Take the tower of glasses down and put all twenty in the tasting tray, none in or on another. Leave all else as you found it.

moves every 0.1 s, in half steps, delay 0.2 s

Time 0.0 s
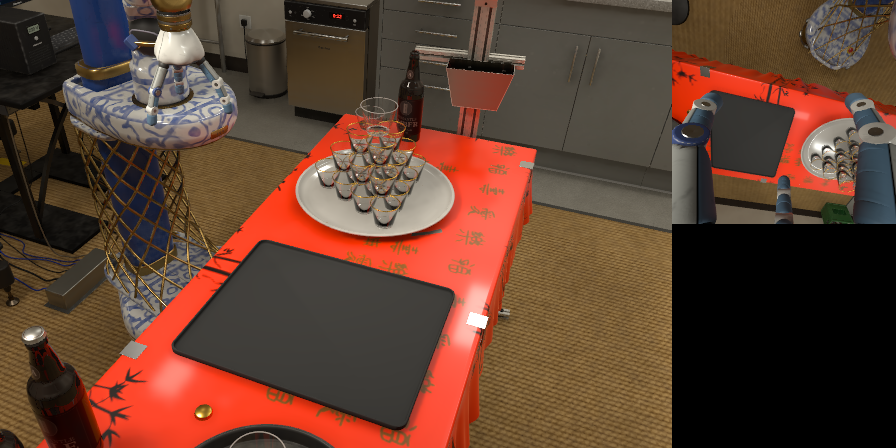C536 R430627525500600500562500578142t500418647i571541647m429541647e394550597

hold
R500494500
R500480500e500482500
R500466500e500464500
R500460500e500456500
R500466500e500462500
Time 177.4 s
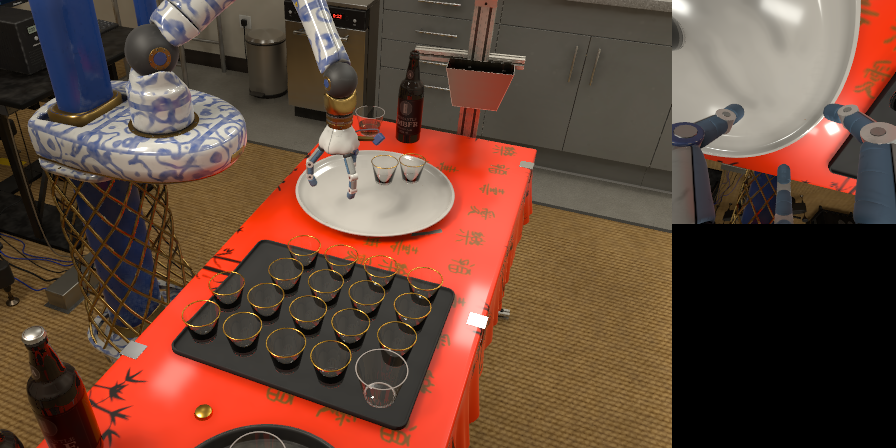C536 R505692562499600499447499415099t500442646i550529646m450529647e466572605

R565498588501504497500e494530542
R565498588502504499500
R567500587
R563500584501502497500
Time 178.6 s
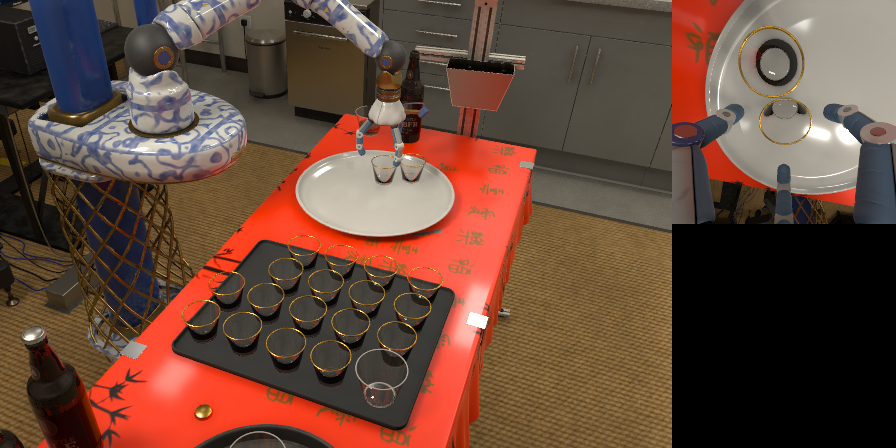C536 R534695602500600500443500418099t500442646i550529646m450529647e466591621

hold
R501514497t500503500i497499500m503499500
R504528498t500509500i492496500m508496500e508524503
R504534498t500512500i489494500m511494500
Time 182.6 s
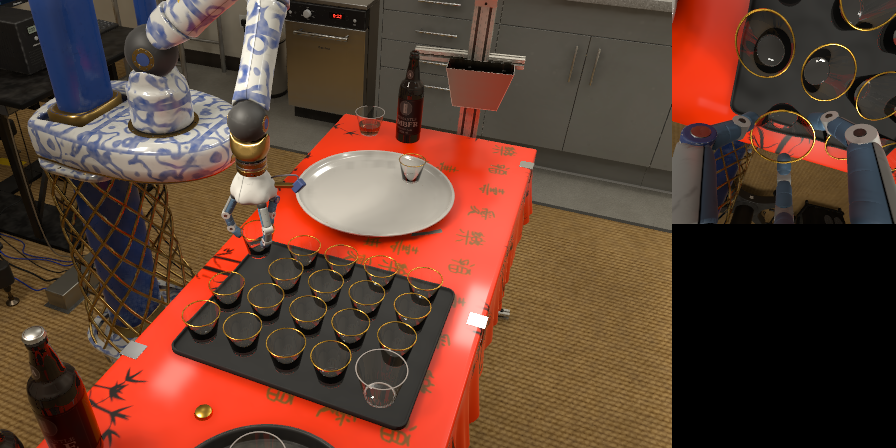C536 R460691505500600501448500415060t500460646i532518646m468519646e466565559

R492546492e512534471
R497528499
R500512500
hold
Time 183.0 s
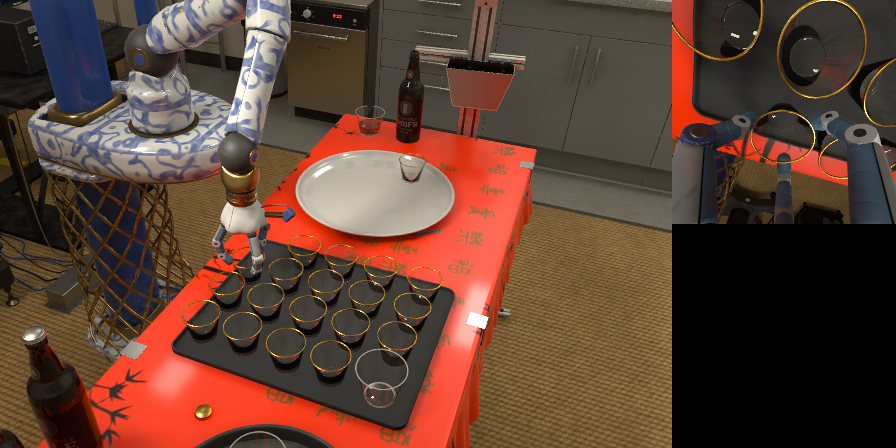C536 R456702500499600501448500415060t500460646i532518646m468519646e469575547

hold
Rt500506499i492496498m507496499
R502500499t500502500i497498500m502499500
Rt500499500i501500500m499500500
Rt500499500i501501500m499501500
Rt500498500i502501500m499501500
Rt500498500i502501500m499501500
Rt500495500i506503500m495503500
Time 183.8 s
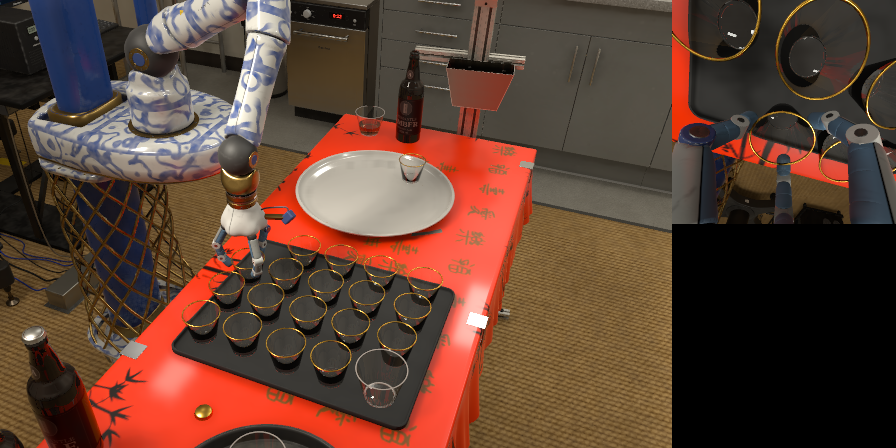C536 R456704500500600500448500415064t500458646i533519646m466519646e470575546

R500496500t500489500i511506500m490506500
R500486500t500485500i514508500m486508500
R501474502t500489500i511507500m489507500
R501460502t500495500m493504500
R503454507i503502500
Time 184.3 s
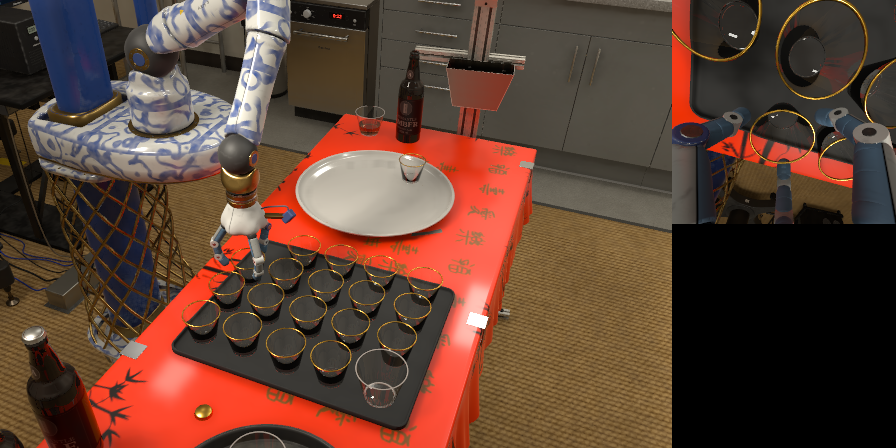C536 R456703500500600500448500415086t500447646i543525647m457525646e469574547

R521466524
R541482541
R557494559500502500500
R567496572e512496575
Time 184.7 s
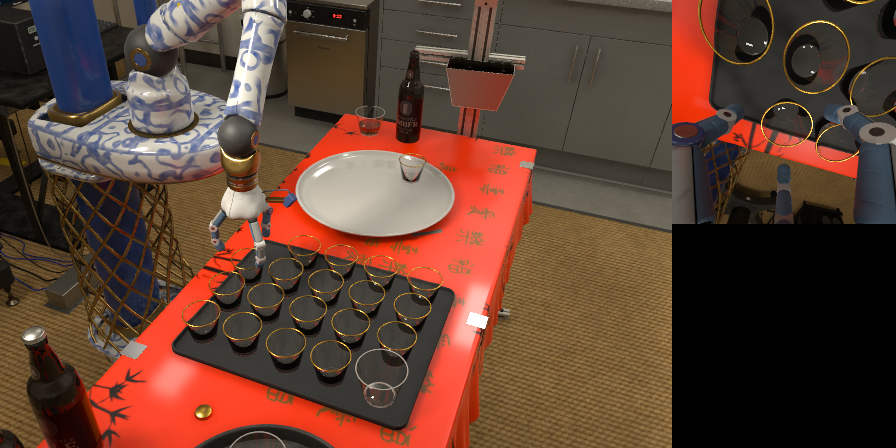C536 R458694502500600500448500415099t500442646i550529647m450529647e467568553

R572498578500502500500e512500582
R574498579500502500500e507502579
R573498576502502499500e502504573
R571498577502502499500
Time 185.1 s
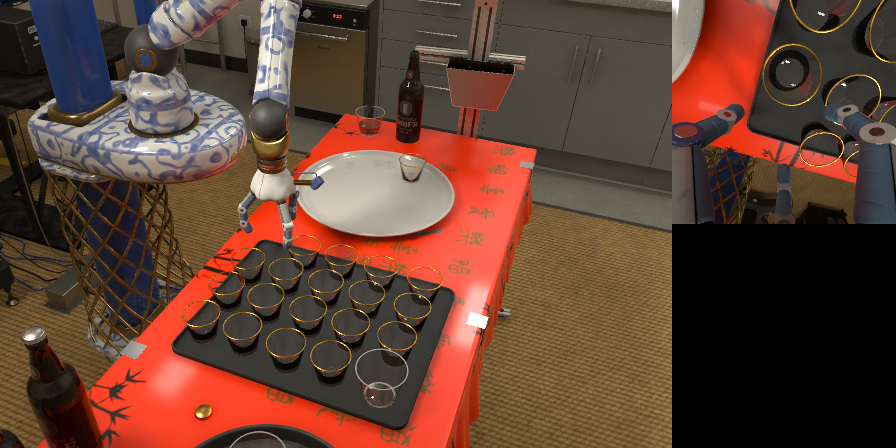C536 R472693517500600499447499415099t500442646i550529647m450529647e469567568

R572498578500502500500
R574498578500504500500
R573498576
R571498577501502497500e497518560
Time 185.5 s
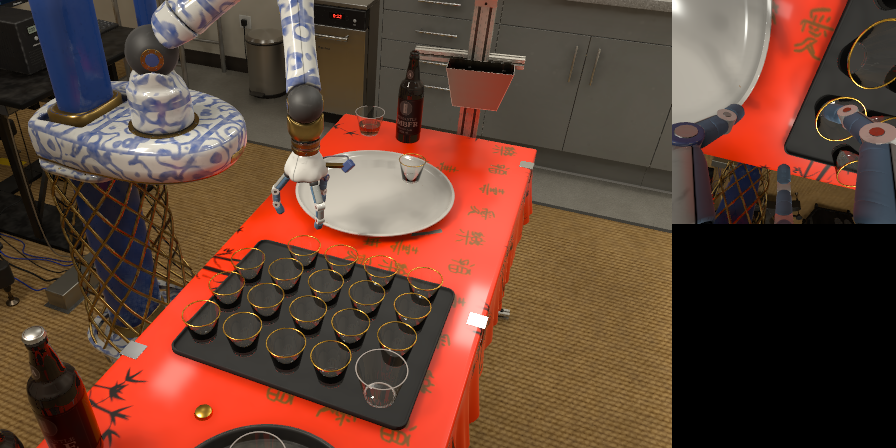C536 R488693534500600500445499416099t500442646i550529647m450529647e470569585

R571498577501502497500
R572498578502502499500
R573498576500504500500
R573496576
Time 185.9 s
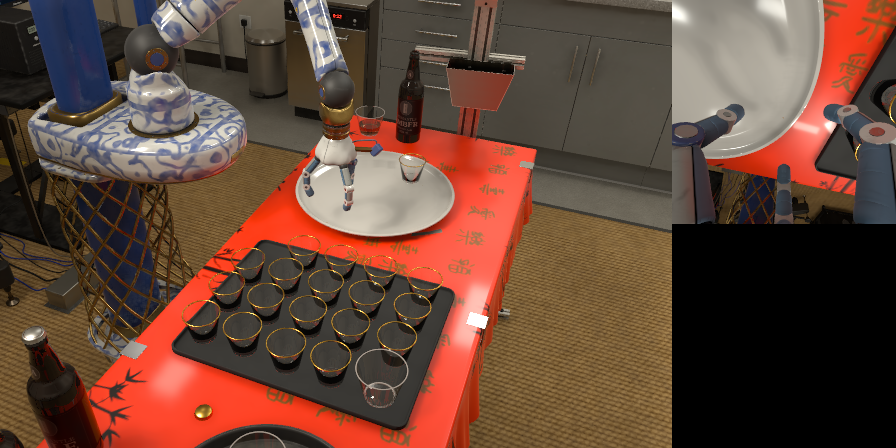C536 R504692551500600500443500418099t500442646i550529647m450529647e469573598

R573496576501502497500
R573498576501502497500e504536535
R573498576502502499500e505542533
R572498578502502499500
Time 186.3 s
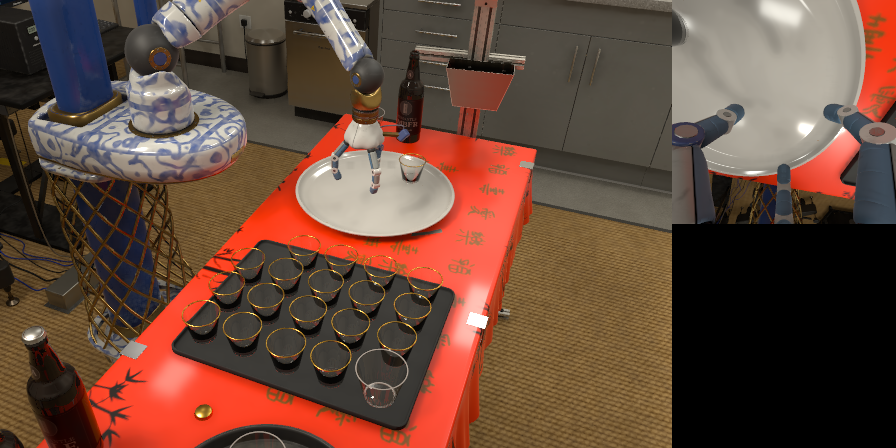C536 R520692568499600499442499419099t500442646i550529647m450529647e469579608

R571498577501502497500
R573498576501502497500
R573500576
R569502571501502497500
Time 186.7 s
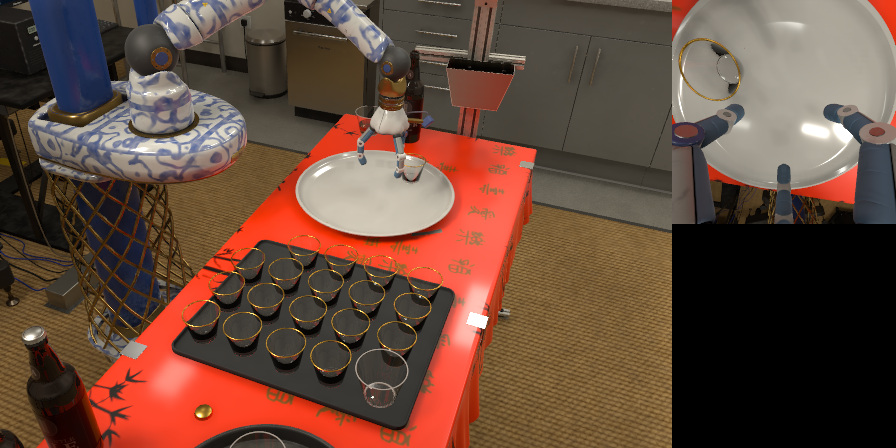C536 R535691585499600500440499420099t500442646i550529647m450529647e471589613

R557504559501502497500
R541506541
R524512522
R509516507
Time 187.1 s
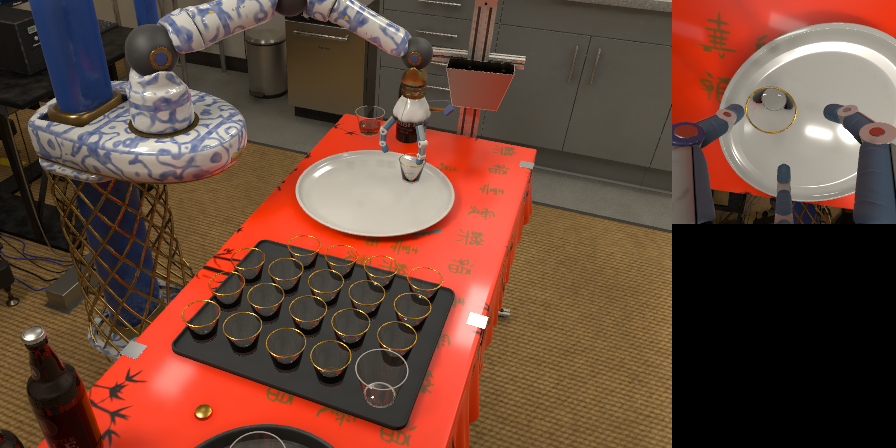C536 R550692601499600499439499421099t500442646i550529647m450529647e475600613

R502510499
hold
hold
R500500500
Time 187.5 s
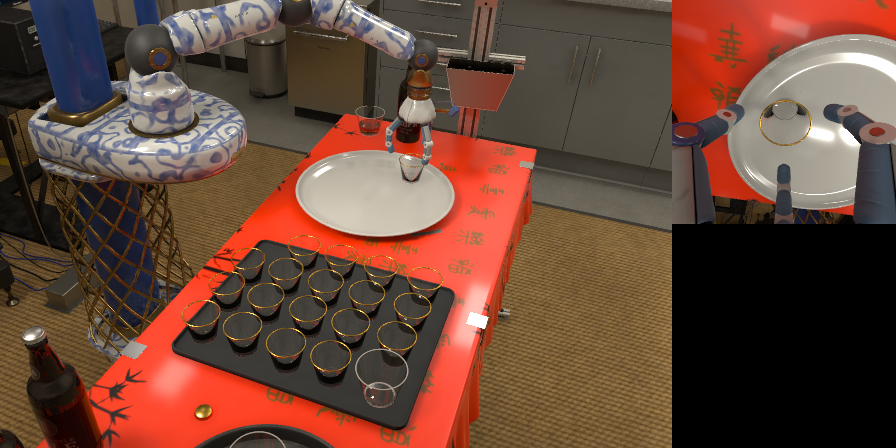C536 R553694604500600500439500421099t500442646i550529647m450529647e476604611

R500502500t500504500i498499500m503499500
R499516498t500510500i493496500m508496500
R501530497t500512500i490494500m511494500
R501534497i490494500m510494500
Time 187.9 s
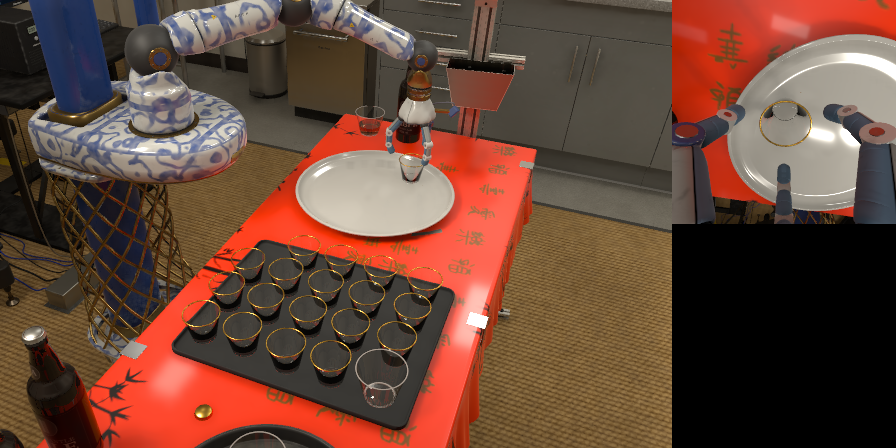C536 R553695604500600500439500421096t500445646i549528647m452528646e476604611

R500530500t500508500i490494500m510494500
R500520500t500511500i490494500m510494500
R500508500t500511500i490494500m510494500
R500502500t500508500
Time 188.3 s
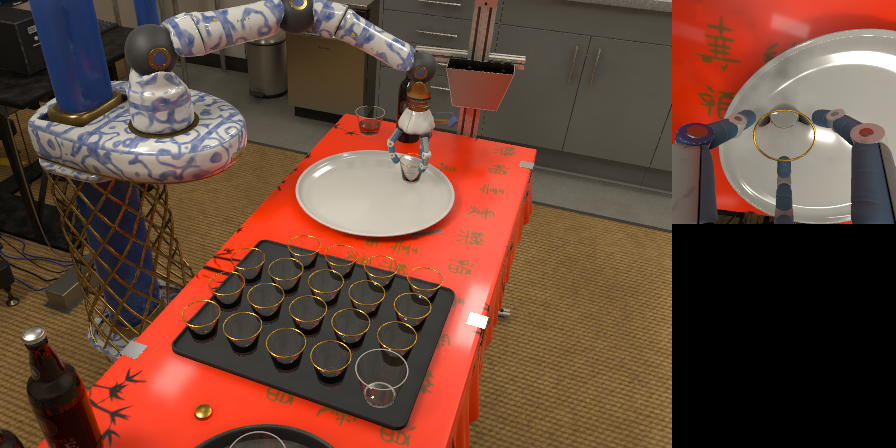C536 R553701604500600500439500421072t500456646i538522647m463522647e478608610

Rt500502499i496497499m504497499
Rt500505498i491495497m508495497
Rt500508497i488493496m512493496
Rt500509498
Ri489494497m511494497
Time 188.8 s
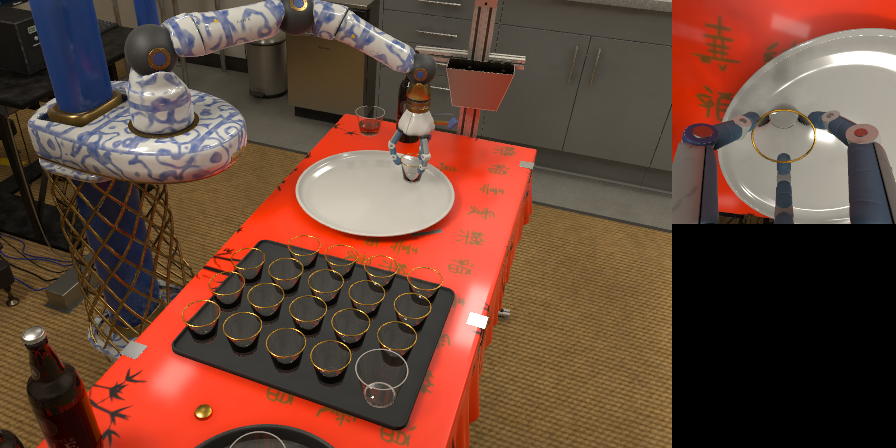C536 R553703604500600500439500421061t500461646i534519647m467519647e478609610

R500498500
R500484500e495498509
R497468497e494486511
R483448485e488454512
R467436468
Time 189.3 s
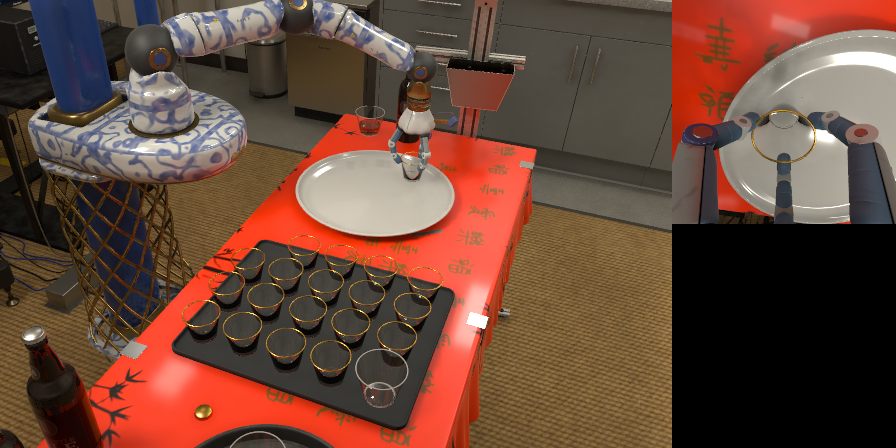C536 R553700604500600500439500421060t500461646i533519646m467519646e477609611

R447444451
R432460435
R422474428499502503500
R422486427
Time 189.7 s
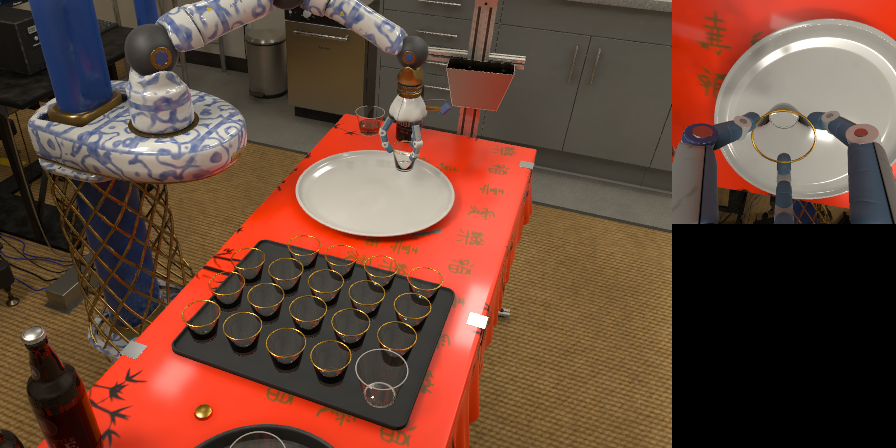C536 R546690597501600500439501421060t500461646i533519646m467519646e473595614

R419494425e480454493
R419496425499502503500e483458490
R419498425e488460481
R420498423e489462474
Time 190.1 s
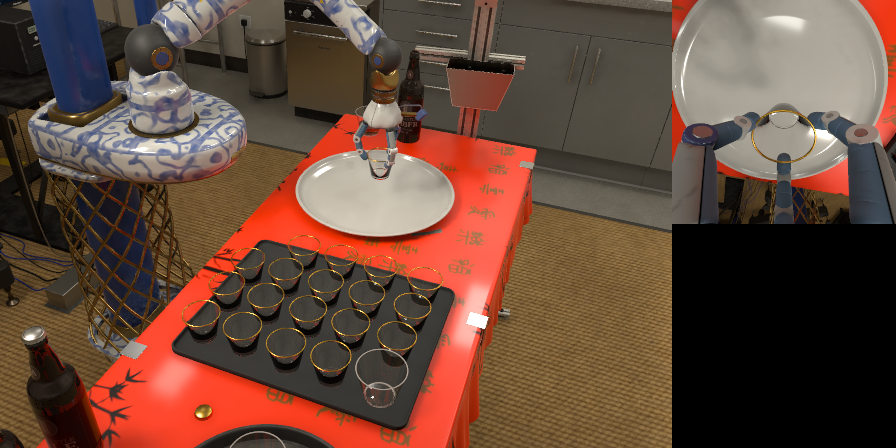C536 R530686581501600500438501421060t500461646i533519646m467519646e467581613

R421498425499502503500
R419498425
R419498425
R421498425499502503500
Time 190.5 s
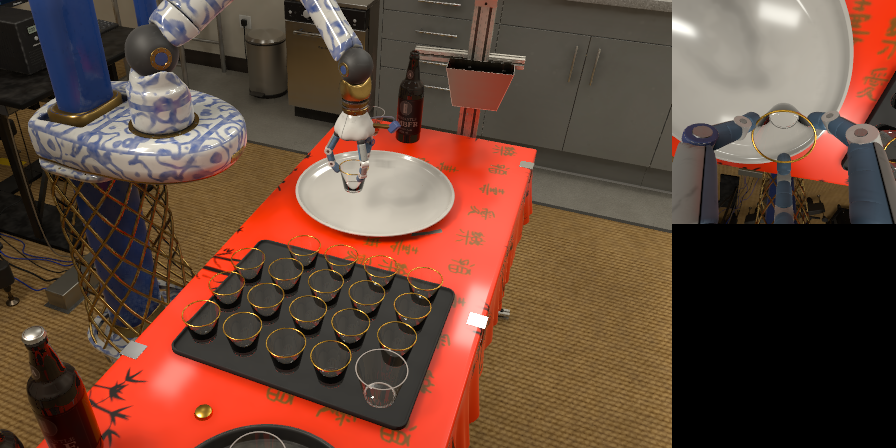C536 R512686565501600500437501422060t500461646i533519646m467519646e464572607

R421498425e501476456
R421498425e502480452
R419500425500502500500e501482445
R422502427e501484441
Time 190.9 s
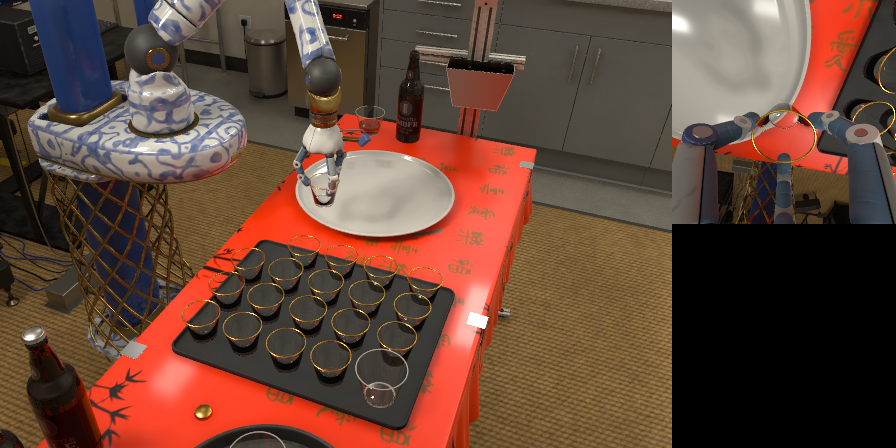C536 R495685549500600500436500423060t500461646i533519646m467519646e464565597

R422510428498502501500
R424522428
R431540433
R440556445
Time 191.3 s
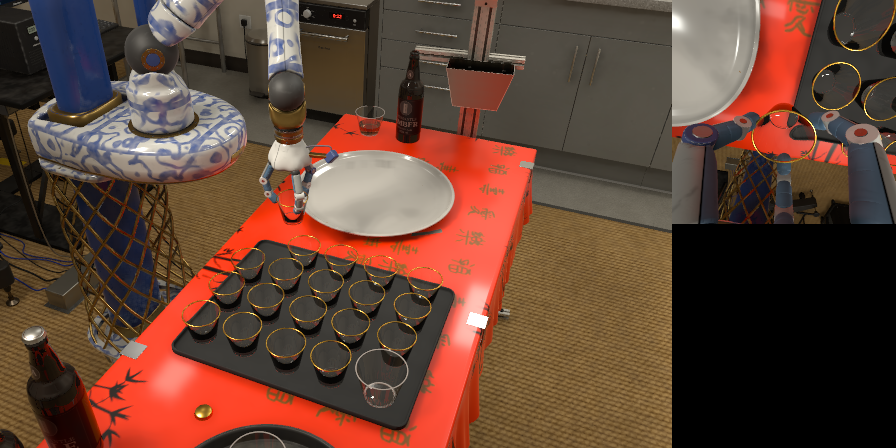C536 R476687531501600500435501424060t500461646i533519646m467519646e464562583

R461562464e530542438
R482558482e530544457
R493542494e520532474
R497526499e511518485
